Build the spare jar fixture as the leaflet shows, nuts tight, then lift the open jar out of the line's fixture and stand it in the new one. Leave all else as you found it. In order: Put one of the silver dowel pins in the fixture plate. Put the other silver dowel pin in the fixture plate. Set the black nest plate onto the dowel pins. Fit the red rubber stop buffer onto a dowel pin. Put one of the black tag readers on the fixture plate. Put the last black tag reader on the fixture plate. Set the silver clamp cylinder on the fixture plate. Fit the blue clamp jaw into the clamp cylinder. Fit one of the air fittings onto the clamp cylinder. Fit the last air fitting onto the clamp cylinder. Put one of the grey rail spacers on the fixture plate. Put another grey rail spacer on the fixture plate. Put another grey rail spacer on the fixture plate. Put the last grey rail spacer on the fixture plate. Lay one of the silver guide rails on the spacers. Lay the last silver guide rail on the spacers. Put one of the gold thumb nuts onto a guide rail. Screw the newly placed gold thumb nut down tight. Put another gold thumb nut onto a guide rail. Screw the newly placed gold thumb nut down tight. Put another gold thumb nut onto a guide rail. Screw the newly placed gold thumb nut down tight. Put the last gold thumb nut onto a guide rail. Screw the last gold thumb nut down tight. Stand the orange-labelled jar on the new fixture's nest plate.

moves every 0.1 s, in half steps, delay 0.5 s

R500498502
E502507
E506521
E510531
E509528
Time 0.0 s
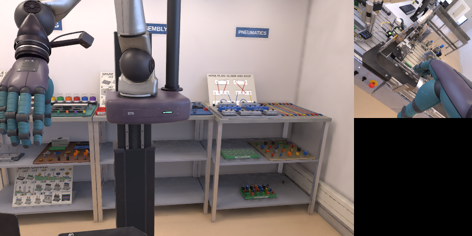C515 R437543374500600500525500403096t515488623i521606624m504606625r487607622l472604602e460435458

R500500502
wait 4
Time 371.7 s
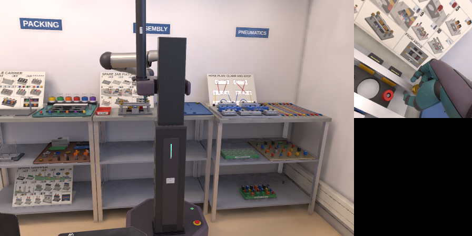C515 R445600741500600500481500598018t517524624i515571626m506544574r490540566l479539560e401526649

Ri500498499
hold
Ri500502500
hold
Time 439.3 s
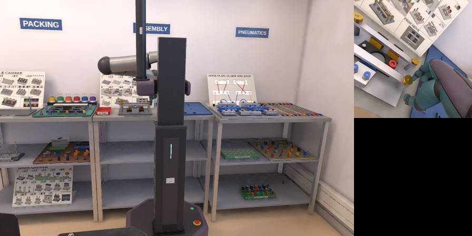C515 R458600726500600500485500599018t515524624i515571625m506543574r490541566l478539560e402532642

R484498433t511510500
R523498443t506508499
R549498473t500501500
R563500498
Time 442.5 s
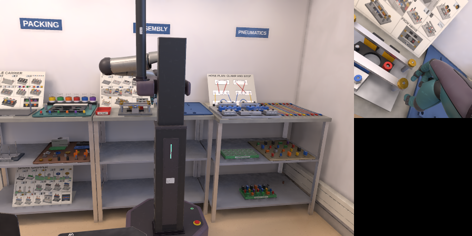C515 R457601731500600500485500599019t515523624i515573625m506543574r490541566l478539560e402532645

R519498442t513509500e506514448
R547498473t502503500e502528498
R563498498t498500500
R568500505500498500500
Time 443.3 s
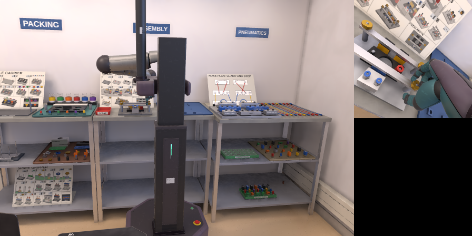C515 R450600723499600500483500599019t517524625i517573626m506543574r490541566l478539560e402530633

R491500505500448500500
R500502500t499504500i500499500e506512537
Ri500501500
R502502498500496502500t500505500
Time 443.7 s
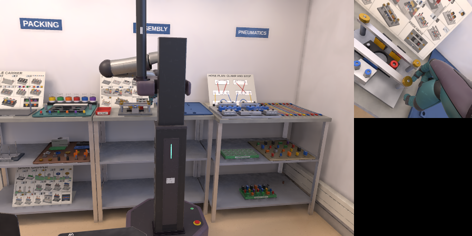C515 R454600726500600500467500594018t516524624i515571625m506543574r490541566l478539560e403537642

Rt500505500i500501500
Rt500505500
Rt500504500
Rt500504499i500496500
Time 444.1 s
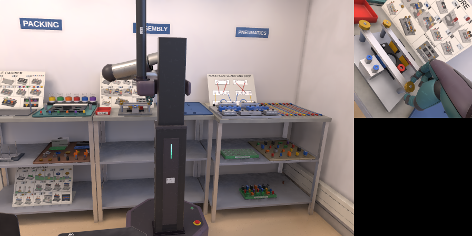C515 R453601726500600500447500585015t515526624i515569625m506543574r490541566l478539560e404541649

Rt501516495i502484496m500500498r500500498l501500498
Rt503529487i504471489m500500497r500500497
Rt504534484i505468486m500500497l501500497
Rt505535483i507466485m500500497r500500497
Rt505538481i507463482m500500497r500500497l500500498
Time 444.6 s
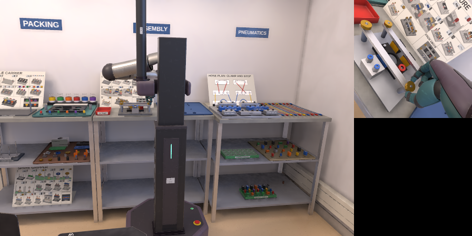C515 R453601726500600500446500584011t515530625i515569625m506543574r490541566l478539560e404541650

Rt505538480m500500497l500500498
Rm500500497r500500497l500500498
Rm500500497l500501498
hold
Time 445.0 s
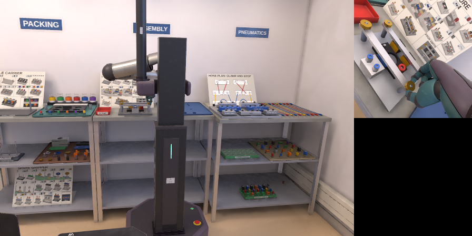C515 R453601726500600500446500584007t515533624i516566625m506543571r490541562l479539557e404541650

Rm500500497r500501498l500501498
hold
hold
R498498498500510500500m500501499r499501499l500501498
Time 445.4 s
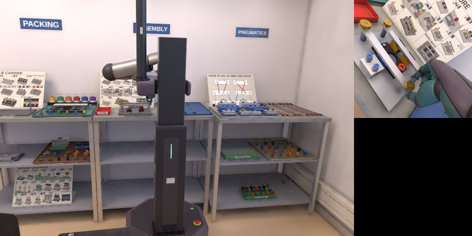C515 R453601726500600500447500585006t515533624i515566625m506543566r490540559l479540554e404541650

R498498498500522500500
R498498498500532500500
R500498500500536500500m500501499r500501499
R500498500500536500500
R502498500500538500500
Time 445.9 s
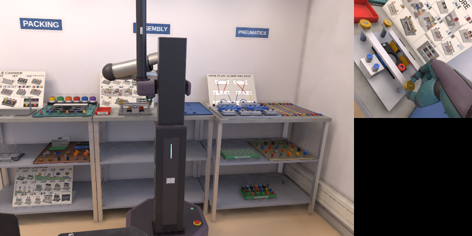C515 R453601726500600500447500585006t515533624i515566625m507544564r490541557l478541552e404541649

R502498498502538500500
R502498498502538500500t511538480
R502498498500538500500
R504498499500538500500t512535483i505467484
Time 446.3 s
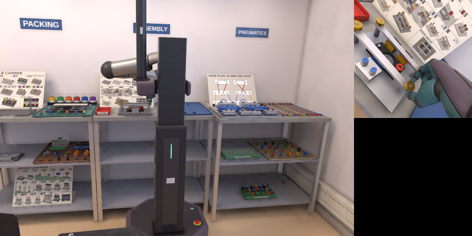C515 R453601726500600500461500592007t512533624i516566625m506545563r490542556l478542551e402536644

R502498498500538500500t513536482i505466483
R502498498500540500500t513537480i505464482e497446477
R500498498500540500500t514537480
R492498499500538500500t513535481i507466483
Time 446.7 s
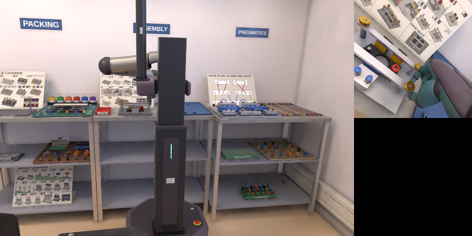C515 R453601726500600500481500598006t510534623i517565625m506545562r490543556l478542550e401529639

R482498497500536502500t508523488i506471484
R485500494500536502500t506517491
R487500492500536502500t506517490i506470483
R487500494500532502500t507517489i507468482
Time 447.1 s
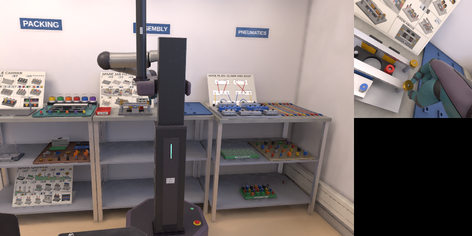C515 R455601726500600500503500600000t511539622i516561624m506545562r490543556l478542550e401521637

R487500494500524500500
Rt508518489
Rt508518489
hold
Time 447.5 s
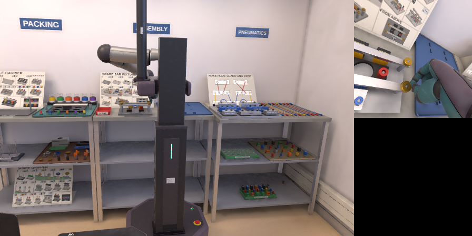C515 R455601727500600501524499597000t512555616i516557623m507545562r490543556l478542550e402509638

Rt508518489i507468482
hold
R489500492
R493496491t506506496i504478489m500499503r500499502l500499501
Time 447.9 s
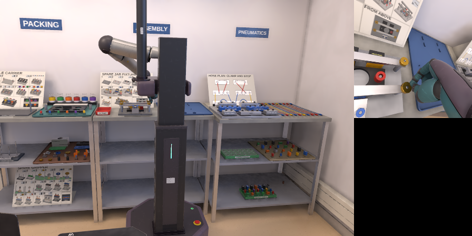C515 R455601727501600501537499593000t511555616i516556623m507545562r490543556l478542550e403501640

R498492490t505483505i501499498m500499504r500498506l501499503
R502486488t503466508i499515502m500498510l501498507
R502484490t503466507i498517501m500499506l501499505
R501486492t505466505i498516501r500500502
R504490499t503484501i499506500m500500502r500500502l500500502
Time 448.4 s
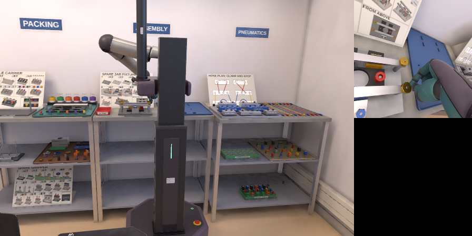C515 R455601727501600501538499593000t511556617i516556624m506546562r490543556l478542551e403500640

R504492501t501497500i499500500m500500504r500500502
Rt499504500i500498500r500500502l500500502
Rr500500502
hold
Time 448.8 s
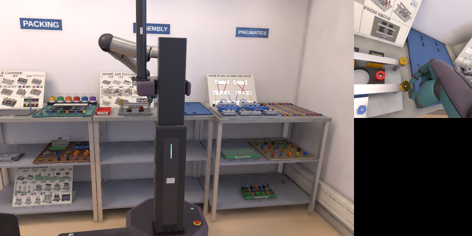C515 R455599725500600501537499593017t514526624i516572625m507544571r490541562l479540557e403499639

hold
R494502501498468502500t500503500i500497500e484570475
R485502504498436502500t501512498i502487498m500500498r500500499l501500499
R485504504500408502500t501506499i501494499m500500499r500499500l501499500
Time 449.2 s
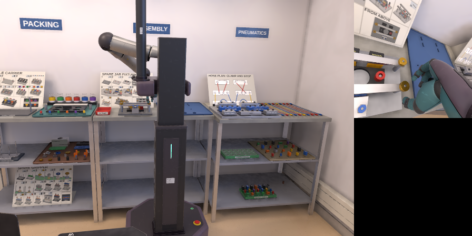C515 R455598725500600500537499593025t515519624i515574625m507544574r490541564l478540559e404498639

R489506504502398502500t500497501i500503501m500500501r500500501l500499501
R497508504502392502500r500500501
R500510502502396502500i499507501
R502508500502424502500i499502500
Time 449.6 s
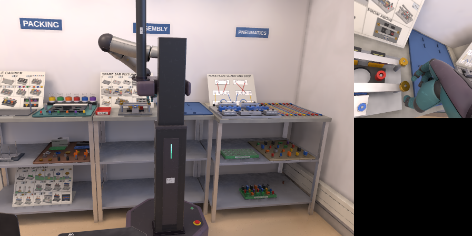C515 R454598725500600499525501597018t515524624i515569625m507544574r490541565l479540559e402506637

R502506498502456502500t500507500i500494500
R502504498i500494500
R502504498t500507500i500494500
Rt500505500i500494500
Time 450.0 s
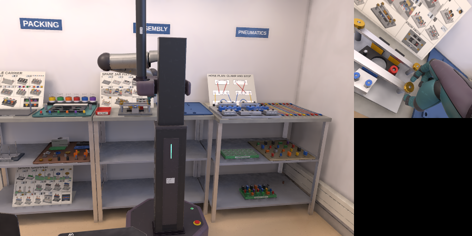C515 R453600726501600499470501595021t515522625i515572626m507544575r490540566l478539560e402531643

Rt500505500i500498500
Rt500507498i501491498m500500499
Rt502522492i504476491m500500497r500500498l501501498
Rt505535483i507463482r500500497
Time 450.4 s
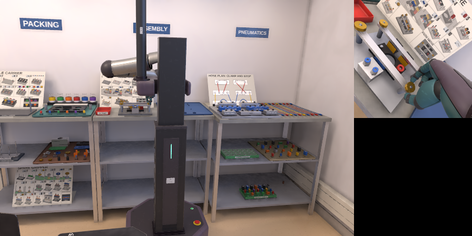C515 R453600726500600500452500588013t515528625i515568626m507544575r490540566l478539560e403537648

Rt506539480i508460479m500500497r500500497l501500497
Rm500500497r500500497l501500497
Rm500500497r500500497
Rm500500497r500500497l500500498
Ri508460479m500500497r500500497l500500498
hold
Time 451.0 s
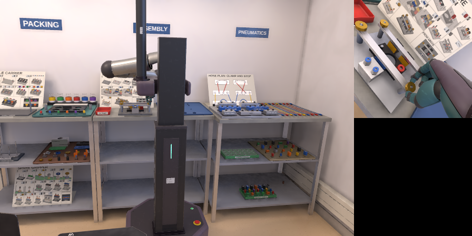C515 R453601726500600500452500588008t514531624i516565625m507544572r490540564l479540558e403537648

Rm500500497r500501497l500501498
hold
Rm500500497l500501498
hold
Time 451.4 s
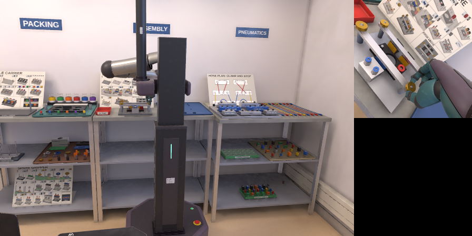C515 R452601726500600500452500588008t514532624i515565625m507544568r490540560l479539555e403537648

Rm500501498r500501499l500501499
hold
hold
R504500499500512500500t507538481r499502499
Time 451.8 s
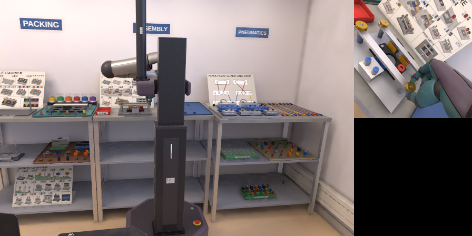C515 R453601726500600500452500588008t514532624i516565625m507544564r490541557l479541552e403537648

R504500499500524500500
R504498499500532500500
R504498499500536500500
R506500499500538500500
R502498498500538500500e494462461
R502498498500538500500
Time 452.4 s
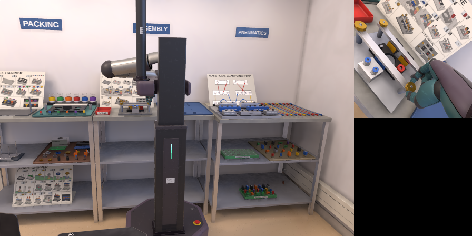C515 R453601726500600500456500590008t514532624i516565625m507545563r490543556l478541551e403536647

R502498498500538498500t510537480
R504498499500540498500
R505498497500540498500
R505498497500540500500
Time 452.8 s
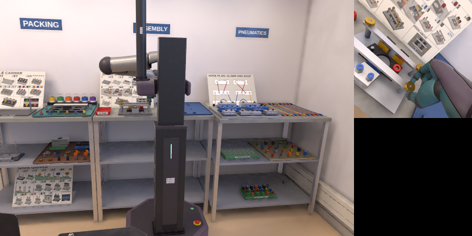C515 R453601726499600500475500597007t512532624i516565625m507545563r490543556l478541551e401530642

R505498497500538500500t513537481
R504498499500530500500
R502498498500522500500
R502498498500518500500
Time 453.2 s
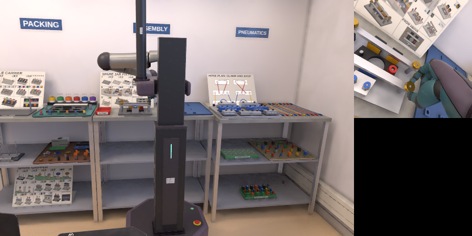C515 R453601726500600500496500600007t511533623i516565625m507545563r490543556l478541551e401523638

R502498498500516500500
R492500501500494502500t512534482i508465481
Rt506526486i506470483
Rt506520489i507470482
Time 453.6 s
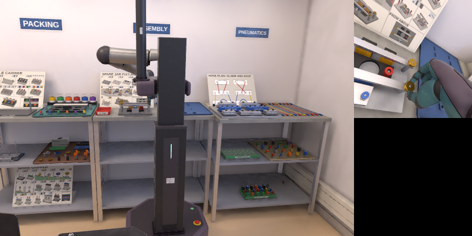C515 R453601726499600500513500599007t512533623i516565625m507545563r490543556l478541551e401515637

Rt507521489i507468482
Ri507468481
R484498496t506514492i506471484m500500501r500500501
R488494496t505497501i502488494m500500502r500498503l500499501
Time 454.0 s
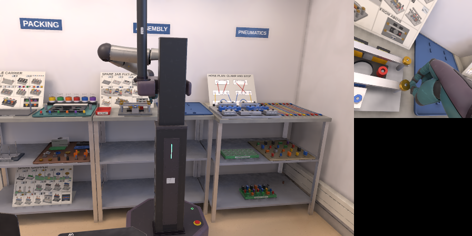C515 R456601726501600500516500599000t513550617i516555623m507545563r490543556l478541551e401514637

R488488496t504475507i500509501m499499506r500497508l501498506
R488484496t504468507i499517501m499499510r500498505l501498505
R486484496t503467507i499519502
R492490499t503474503i499513501m500500505r500500502l500500502
R496490501t501493500i500503500
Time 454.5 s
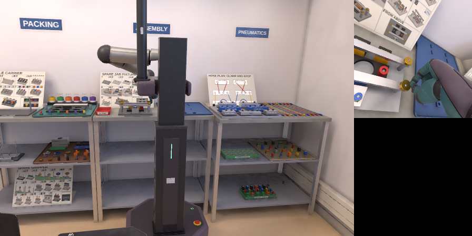C515 R456601726501600500515500599000t511553617i516556624m507545563r490543556l478541551e401515637

Rt500502500m500500501r500500502l500500502
Rt499505500i500498500r500500502
Rr500500502l501500502
hold
